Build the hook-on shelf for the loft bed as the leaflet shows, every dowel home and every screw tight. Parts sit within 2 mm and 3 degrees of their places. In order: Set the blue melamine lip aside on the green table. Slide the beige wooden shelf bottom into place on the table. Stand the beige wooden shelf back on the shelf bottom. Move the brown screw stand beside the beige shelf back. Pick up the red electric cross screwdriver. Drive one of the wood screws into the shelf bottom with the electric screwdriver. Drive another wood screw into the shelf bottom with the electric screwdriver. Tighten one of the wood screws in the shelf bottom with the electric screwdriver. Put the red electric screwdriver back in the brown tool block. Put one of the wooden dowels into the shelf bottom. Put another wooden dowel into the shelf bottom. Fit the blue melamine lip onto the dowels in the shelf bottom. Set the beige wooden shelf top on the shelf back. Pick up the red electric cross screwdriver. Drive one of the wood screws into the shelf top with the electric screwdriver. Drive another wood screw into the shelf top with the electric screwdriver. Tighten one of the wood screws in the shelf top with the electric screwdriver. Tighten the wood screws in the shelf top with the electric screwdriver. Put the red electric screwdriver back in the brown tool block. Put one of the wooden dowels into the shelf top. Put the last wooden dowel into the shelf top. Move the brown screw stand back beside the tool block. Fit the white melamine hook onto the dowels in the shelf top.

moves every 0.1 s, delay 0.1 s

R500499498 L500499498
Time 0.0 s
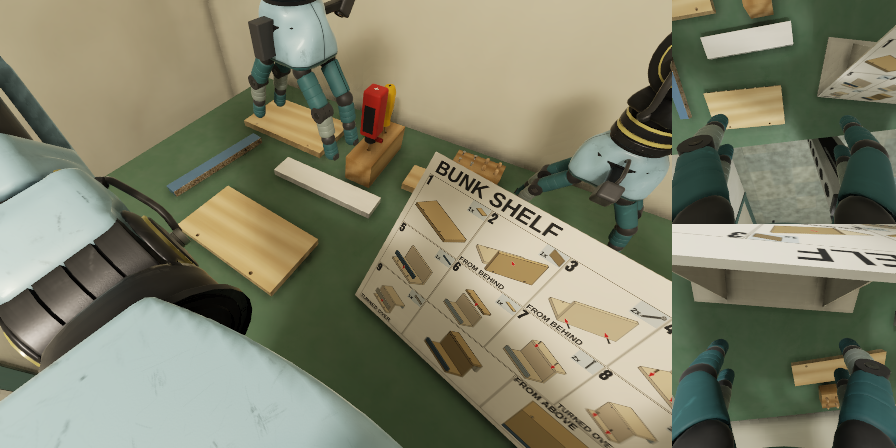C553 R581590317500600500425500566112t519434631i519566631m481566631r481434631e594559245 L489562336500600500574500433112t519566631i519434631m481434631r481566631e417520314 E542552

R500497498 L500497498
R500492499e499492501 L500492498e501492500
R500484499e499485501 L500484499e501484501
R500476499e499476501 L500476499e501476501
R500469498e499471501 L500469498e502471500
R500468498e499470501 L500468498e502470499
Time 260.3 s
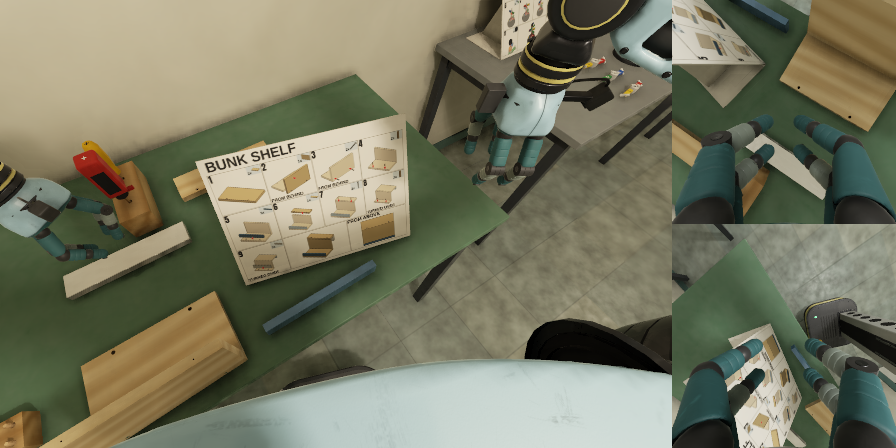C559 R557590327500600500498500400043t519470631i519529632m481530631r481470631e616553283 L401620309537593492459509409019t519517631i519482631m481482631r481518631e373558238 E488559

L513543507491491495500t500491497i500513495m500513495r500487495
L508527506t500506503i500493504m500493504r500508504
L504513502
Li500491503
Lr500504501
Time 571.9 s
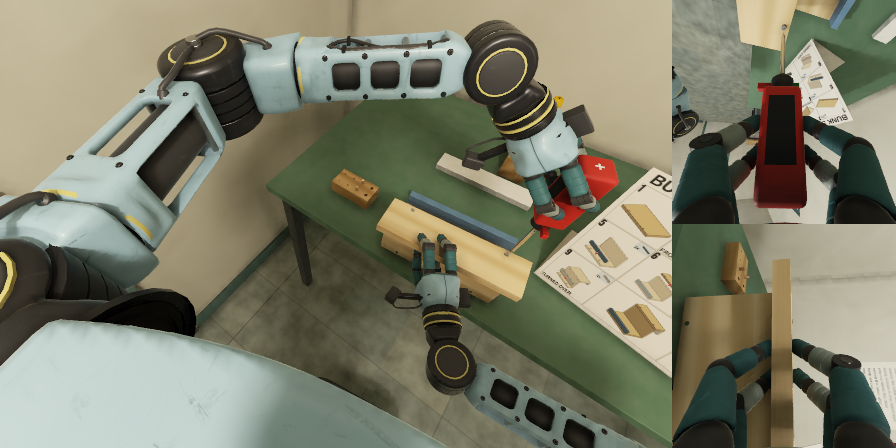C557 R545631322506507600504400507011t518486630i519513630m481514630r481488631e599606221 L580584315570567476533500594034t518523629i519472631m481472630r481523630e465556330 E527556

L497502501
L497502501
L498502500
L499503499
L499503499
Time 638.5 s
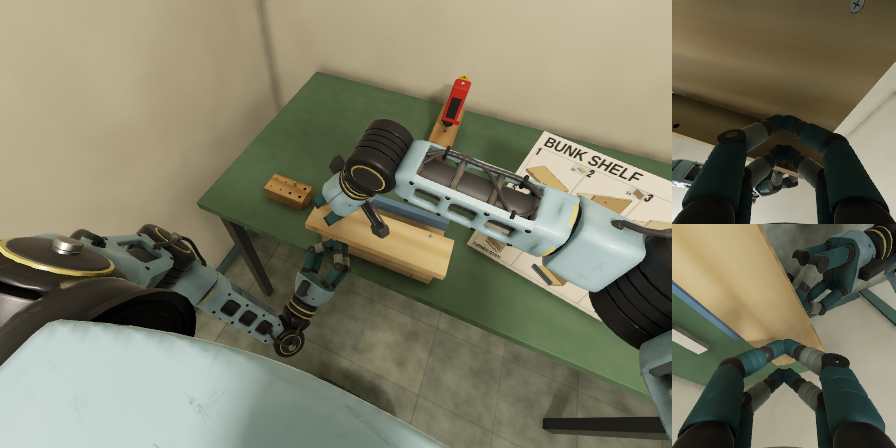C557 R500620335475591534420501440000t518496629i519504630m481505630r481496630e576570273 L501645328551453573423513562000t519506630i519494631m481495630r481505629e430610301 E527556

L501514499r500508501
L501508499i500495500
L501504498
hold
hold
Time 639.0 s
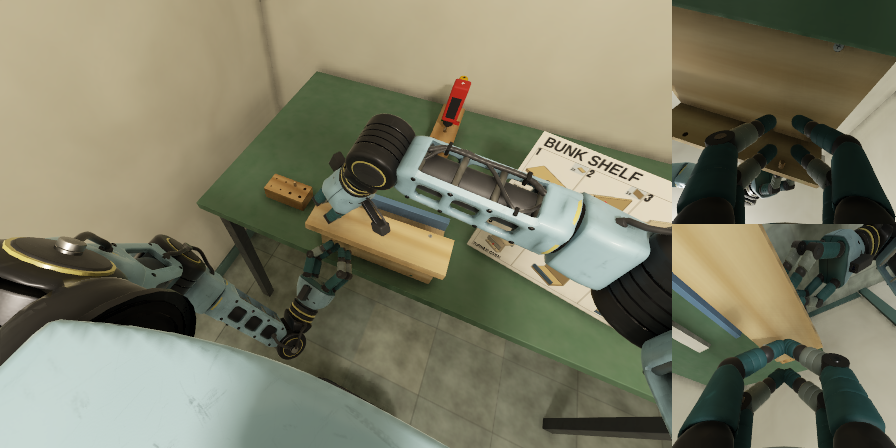C557 R500619335475591534420500440000t518496629i519504630m481505630r481496630e576570273 L501651328551454573423513562015t519516631i519484631m481484631r481516631e433613298 E527556

L500499499
hold
R504500497 L499499499501499502500
R511500495 L497499500502498506500
R519500491 L494499500504495512500
R528500488 L492498501505493517500
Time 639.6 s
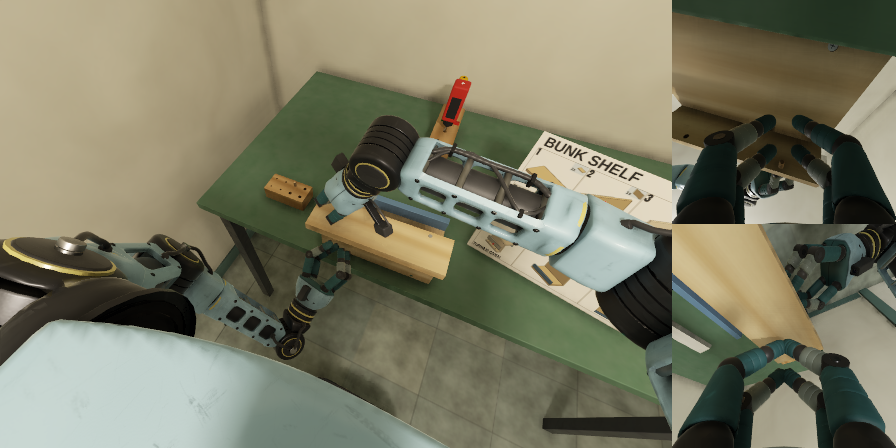C557 R501619335475591534420501440000t518496629i519504630m481505630r481496630e577570273 L500651328551455573421509561016t519516631i519484631m481484631r481516631e433612298 E527556

R532500485 L490498501506492520500e485489509
R534500483 L489498501507492522500
R535500483 L488498501507491522500
R536500482 L488498502507491522500
R536500483e531497479 L488498502507491522500
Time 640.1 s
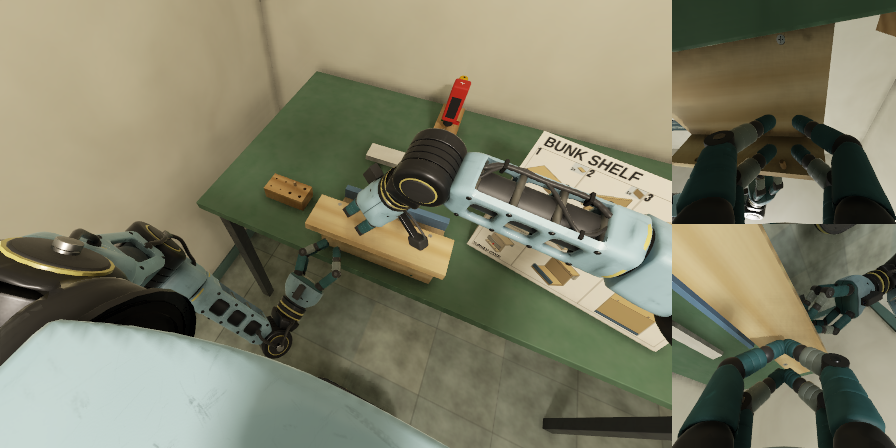C557 R514619329475591534420501440000t518496629i519504630m481505630r481496630e589571267 L496651329555464576416480551016t519516631i519484631m481484631r481516631e426608301 E527556

R537500483 L488498502507491522500
R536499484 L488499502508491522500
R536499484 L488499502508491522500
R533500485 L488499502507491523500
R529500486 L489498502507491523500
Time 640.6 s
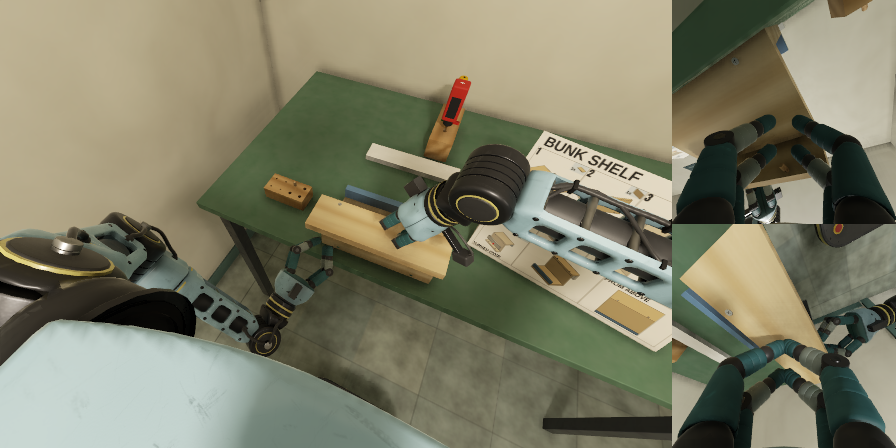C557 R529619322475591534420501440000t518496629i519504630m481505630r481496630e602570257 L491651331554474580422449536016t519516631i519484631m481484631r481516631e419604302 E527556

R520500490 L488497502507492523500
R512500494 L487498503507493523500
L485498503507493522500e489487504
L484498504507494523500
R500500499500501500500 L482498505507494523500
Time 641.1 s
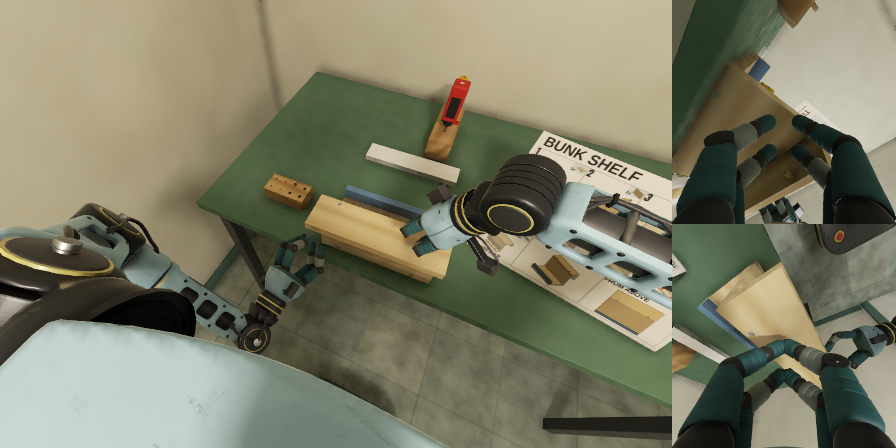C557 R536619319475591534420500440000t518496629i519504630m481505630r481496630e608570251 L485650332552484584441422522016t519516631i519484631m481484631r481516631e414599303 E527556

L482498506507495524500
L481498507506496523500
R500499499 L481498508506496524500
L481498509506497524500
L482497510506497524500
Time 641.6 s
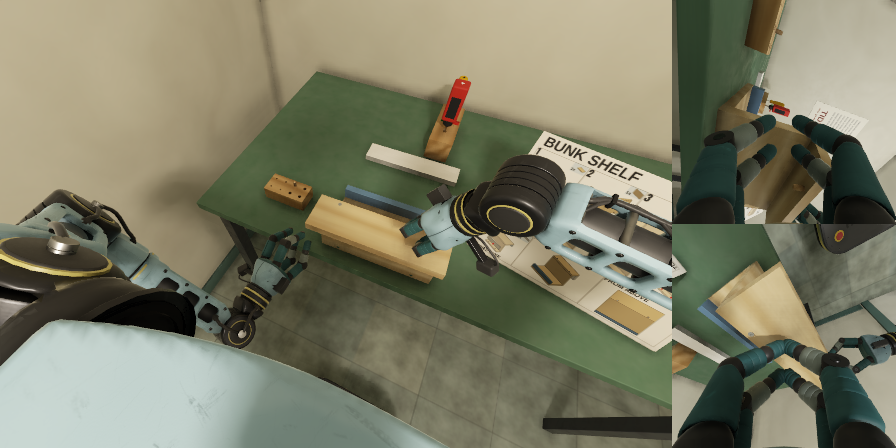C557 R536619319475591534419500441000t518496629i519504630m481505630r481496630e608570251 L478650336550494586470405511016t519516631i519484631m481484631r481516631e408592304 E527556

L482497511506498524500
L482497511506499524500
L482497511506499524500
L482497511506500524500
L483497512506500524500
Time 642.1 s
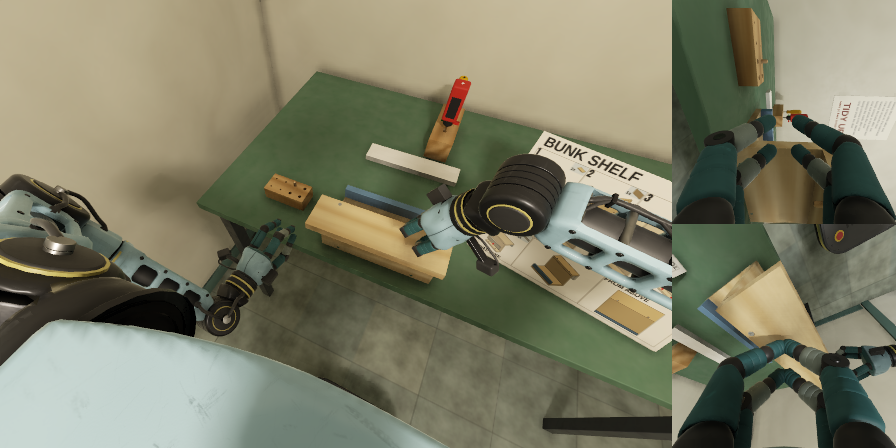C557 R536619319475591534419500441000t518496629i519504630m481505630r481496630e608570251 L470649341549504587505400502016t519516631i519484631m481484631r481516631e402585304 E527556

L484497513506501524500
L485497515505501525500
L486497516505501525500
L488496517505502525500
L490497518505502524500
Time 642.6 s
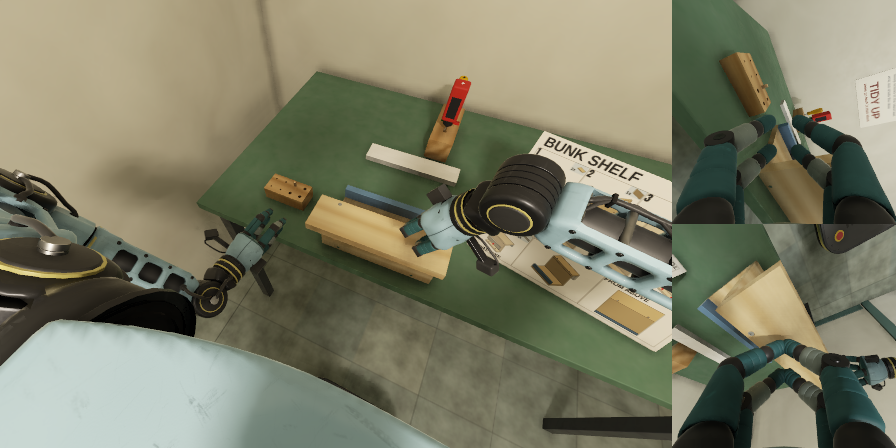C557 R536619319475591534419500441000t518496629i519504630m481505630r481496630e608570251 L463649347546514587540408494016t519516631i519484631m481484631r481516631e397577302 E527556

L492496520505503524500
L494496521505503524500
L495496523504504524500
L497496524504505524500
L499496525504505524500
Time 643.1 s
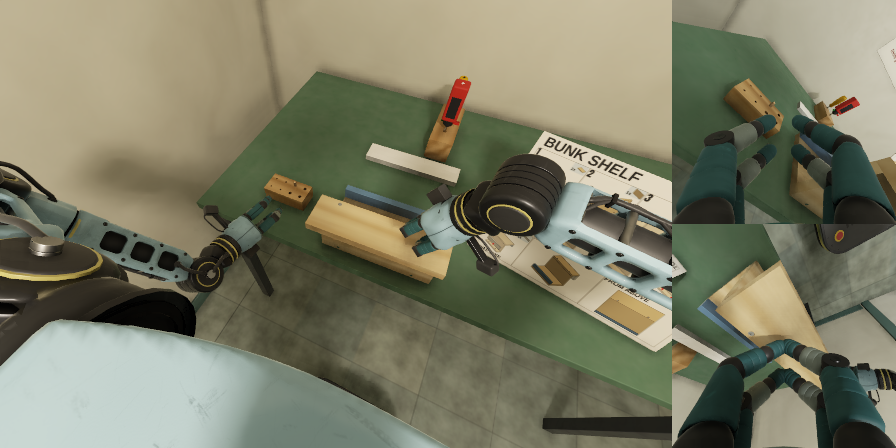C557 R536619319475591534419500441000t518496629i519504630m481505630r481496630e608570250 L460648356544524587568428485016t519516631i519484631m481484631r481516631e395571302 E527556

L502496526504505524500
L505496527504506524500
L507496529504506524500
L510496530503507524500
L513496531503507524500e509499512
